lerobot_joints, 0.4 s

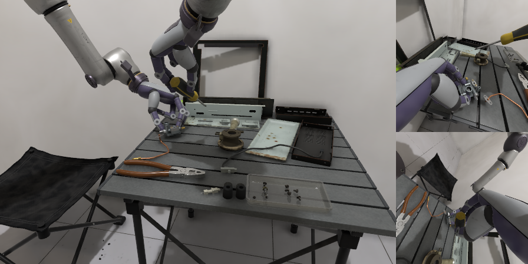R joints 4 61 113 -87 -25 -32, 532 -65 176, 41 14 -90, -28 96 3, 21, tips 15 31 137, 24 69 138, 6 68 138, -11 28 75. L joints 17 95 62 -111 -35 83, 602 62 23, -30 -55 -78, -88 48 0, 30, tips 17 -29 136, 24 -73 137, 6 -79 137, -11 -28 70. Camera 145 -487 320, 66 63 -40, 69 -72 -1
{"right_j1.pos": 4.0, "right_j2.pos": 60.8, "right_j3.pos": 112.7, "right_j4.pos": -86.5, "right_j5.pos": -24.8, "right_j6.pos": -32.4, "right_grip.pos": 20, "right_thumb_x.pos": 14.5, "right_thumb_y.pos": 30.8, "right_thumb_z.pos": 136.8, "right_index_x.pos": 24.1, "right_index_y.pos": 69.4, "right_index_z.pos": 138.2, "right_middle_x.pos": 5.5, "right_middle_y.pos": 68.1, "right_middle_z.pos": 138.0, "right_ring_x.pos": -10.9, "right_ring_y.pos": 28.1, "right_ring_z.pos": 75.2, "left_j1.pos": 17.0, "left_j2.pos": 94.6, "left_j3.pos": 61.6, "left_j4.pos": -111.5, "left_j5.pos": -34.8, "left_j6.pos": 82.8, "left_grip.pos": 29, "left_thumb_x.pos": 17.0, "left_thumb_y.pos": -29.0, "left_thumb_z.pos": 136.2, "left_index_x.pos": 24.5, "left_index_y.pos": -73.2, "left_index_z.pos": 136.9, "left_middle_x.pos": 5.5, "left_middle_y.pos": -78.6, "left_middle_z.pos": 137.2, "left_ring_x.pos": -11.0, "left_ring_y.pos": -28.0, "left_ring_z.pos": 70.4}

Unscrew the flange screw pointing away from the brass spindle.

{"right_j1.pos": 1.9, "right_j2.pos": 60.4, "right_j3.pos": 111.7, "right_j4.pos": -84.8, "right_j5.pos": -21.2, "right_j6.pos": -21.1, "right_grip.pos": 6, "right_thumb_x.pos": 15.4, "right_thumb_y.pos": 34.9, "right_thumb_z.pos": 135.8, "right_index_x.pos": 24.0, "right_index_y.pos": 66.2, "right_index_z.pos": 137.2, "right_middle_x.pos": 5.5, "right_middle_y.pos": 65.6, "right_middle_z.pos": 137.0, "right_ring_x.pos": -10.9, "right_ring_y.pos": 29.0, "right_ring_z.pos": 79.5, "left_j1.pos": 17.1, "left_j2.pos": 95.2, "left_j3.pos": 61.3, "left_j4.pos": -111.5, "left_j5.pos": -34.6, "left_j6.pos": 82.6, "left_grip.pos": 14, "left_thumb_x.pos": 14.0, "left_thumb_y.pos": -49.0, "left_thumb_z.pos": 130.2, "left_index_x.pos": 25.5, "left_index_y.pos": -68.3, "left_index_z.pos": 135.8, "left_middle_x.pos": 4.5, "left_middle_y.pos": -61.6, "left_middle_z.pos": 130.6, "left_ring_x.pos": -11.0, "left_ring_y.pos": -28.5, "left_ring_z.pos": 70.6}
